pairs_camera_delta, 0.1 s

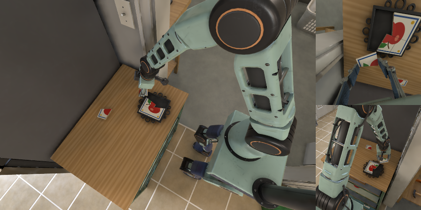R -84 -92 802, -24 20 95, -2 98 -21, 68. Base. Camera 775, -3 -39 -92

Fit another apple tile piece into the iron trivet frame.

position x=+15 y=+13 z=-4 rotation rx=+2.9 ry=-2.3 rz=-20.3 grip=-6 | base forward=+0 left=+0 turn_left=+0.0
